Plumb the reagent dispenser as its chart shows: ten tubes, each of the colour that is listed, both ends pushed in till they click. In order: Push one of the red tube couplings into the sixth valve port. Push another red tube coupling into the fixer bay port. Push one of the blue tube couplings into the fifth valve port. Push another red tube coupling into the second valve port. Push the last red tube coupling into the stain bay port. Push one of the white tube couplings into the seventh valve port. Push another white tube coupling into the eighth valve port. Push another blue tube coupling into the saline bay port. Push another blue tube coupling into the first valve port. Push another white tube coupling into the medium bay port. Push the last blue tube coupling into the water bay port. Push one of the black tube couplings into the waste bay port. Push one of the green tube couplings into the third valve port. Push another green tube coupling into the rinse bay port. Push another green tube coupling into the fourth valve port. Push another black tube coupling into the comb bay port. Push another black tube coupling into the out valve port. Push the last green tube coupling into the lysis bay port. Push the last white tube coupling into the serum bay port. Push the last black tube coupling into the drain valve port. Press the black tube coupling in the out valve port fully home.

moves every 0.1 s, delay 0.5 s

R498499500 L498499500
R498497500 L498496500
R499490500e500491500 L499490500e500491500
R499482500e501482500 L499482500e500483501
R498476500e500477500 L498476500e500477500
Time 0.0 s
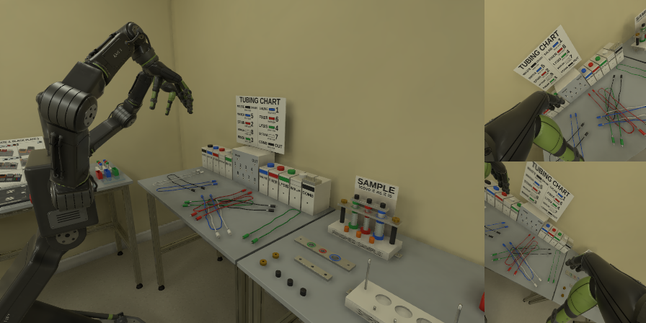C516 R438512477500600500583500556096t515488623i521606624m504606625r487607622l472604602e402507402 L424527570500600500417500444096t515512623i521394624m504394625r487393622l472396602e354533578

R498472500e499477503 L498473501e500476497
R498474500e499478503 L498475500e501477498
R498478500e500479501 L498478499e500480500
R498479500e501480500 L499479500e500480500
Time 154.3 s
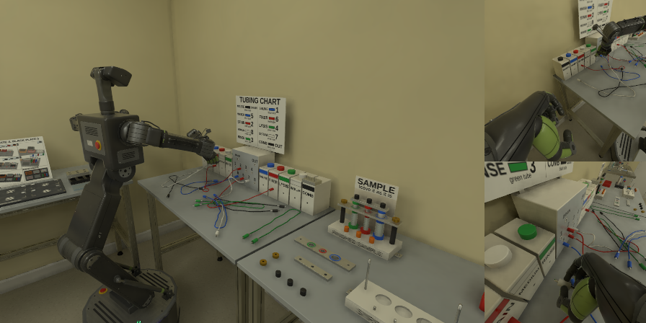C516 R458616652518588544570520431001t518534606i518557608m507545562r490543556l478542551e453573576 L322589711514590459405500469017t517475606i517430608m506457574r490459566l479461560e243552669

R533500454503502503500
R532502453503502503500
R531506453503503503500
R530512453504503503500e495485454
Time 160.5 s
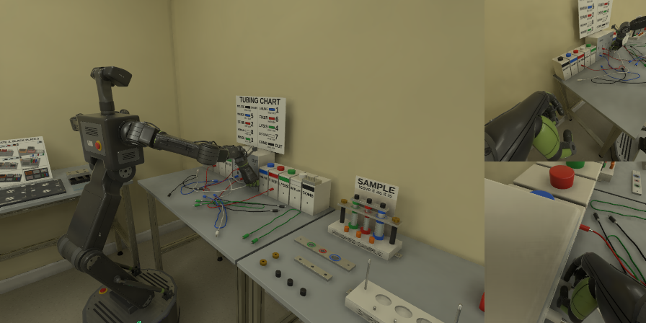C516 R513634606507583555557542429002t518534607i519557608m507545562r490543556l478542551e460568531 L323589711514590459405500469017t517475606i517430608m506457574r490459566l479461560e243553669

hold
hold
R501499499t501510495i502491494
R502499499t500501500i500499500
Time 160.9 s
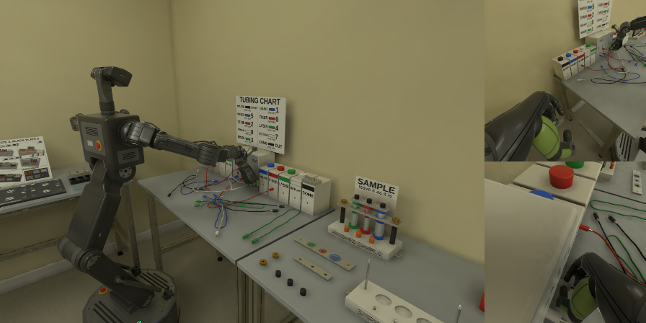C516 R512634606507583555557542429002t519534607i518557608m507545562r490543556l478542551e460568531 L322589711514590459405500469017t517475606i517430608m506457574r490459566l479461560e243553669

R502498500t500498500i500502500
Rt501496501i500504500
Rt500492500i499511499m500499502r500499502l500499501
R500499499t499491499i499511499m500499506r500498504l500499503
R498495496t498495499m500500507r500496505l501497504 L499499499
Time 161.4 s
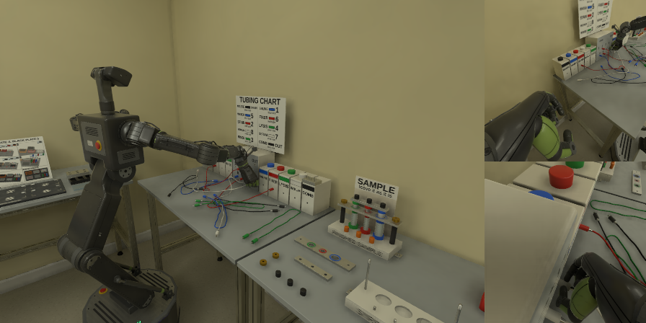C516 R512634606507583555557542429002t519534607i518557608m507545562r490543556l478542551e460569531 L322589711514590459405500469017t517475606i517430608m506457574r490459566l479461560e243553669

R496490492m500500506r500498506l501498505
R492486487501501499500m500500506r500500504l500499502
R488486484502502498500r500501503l500500502
R488490486502501498500r500500502l500500502
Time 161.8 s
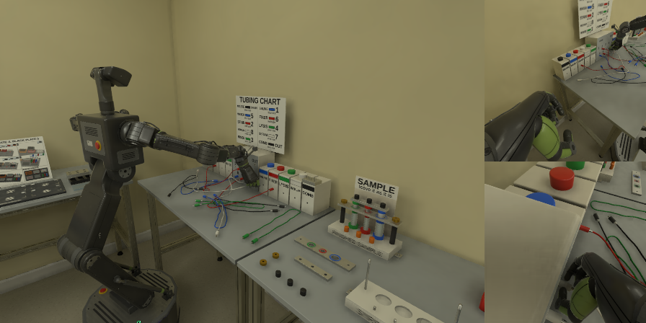C516 R513634606507583555556542429011t519528607i518565608m507544564r490543557l478542551e460569531 L322589711514590459405500469017t517475606i517430608m506457574r490459566l479461560e243553669

R491494491502501498500i500499500r500500502
R496497495r500500502l501500502
R499499498
Rl500500501
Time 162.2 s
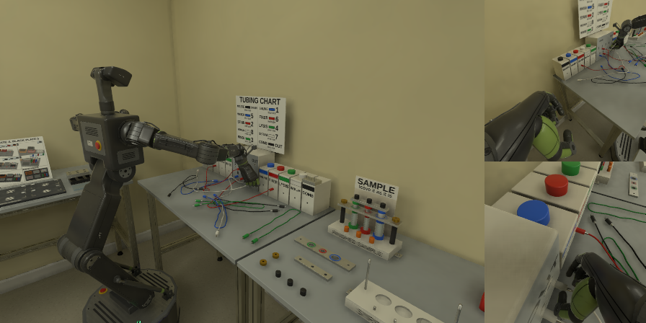C516 R511630603508583556556542429017t517525606i517570607m507544572r490540563l478539556e459565524 L322589711514590459405500469017t517475606i517430608m506457574r490459566l479461560e243553669

Rl500500501
hold
hold
R499499498
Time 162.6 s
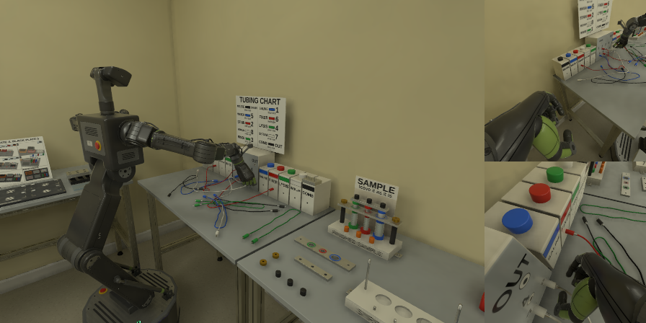C516 R508628599511581557556542429017t517525606i517569607m507544574r490540566l479539558e458564521 L322589711514590459405500469017t517475606i517430608m506457574r490459566l479461560e243553669

hold
hold
R500499499
hold
hold
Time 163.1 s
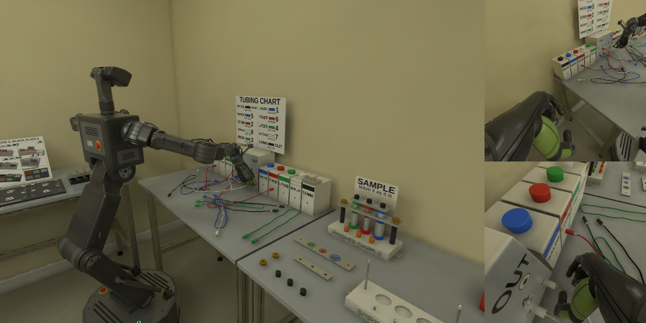C516 R508628599511581557556542429016t517525606i517569607m507544574r490540566l479539560e458564521 L322589711514590459405500469017t517475606i517430608m506457574r490459566l479461560e243553669

R498489499
R496480497500499500500
R489476493498492498500
R483479489497484497500
R480486487496479496500
R480494488496477495500
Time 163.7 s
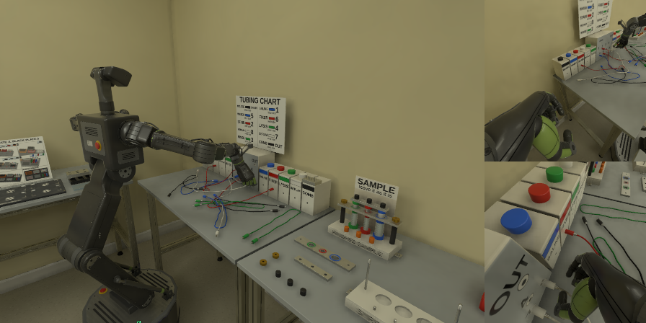C516 R508626599511581557556542429016t517525606i517569607m507544574r490541566l479539560e458563520 L322589711514590459405500469017t517475606i517430608m506457574r490459566l479461560e243553669

R480499488496476495500
R480501488497476495500
R480501488498476494500
R481503488498476494500
